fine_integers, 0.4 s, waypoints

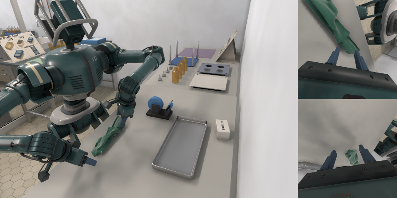R 403 -251 915, -15 55 -82, -97 -26 0, 70. L 359 -21 957, -45 5 -89, -79 45 42, 45. Base. Camera 933 -485 1440, -57 67 -48, 77 63 -5
40300,-25090,91536,-21431,16362,6613,7003,35940,-2085,95704,14215,-23444,-3926,4516,0,0,0

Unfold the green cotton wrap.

40294,-25101,91525,-21431,16367,6614,7003,35168,-3185,96016,11986,-25752,-3097,4816,1,-1,0
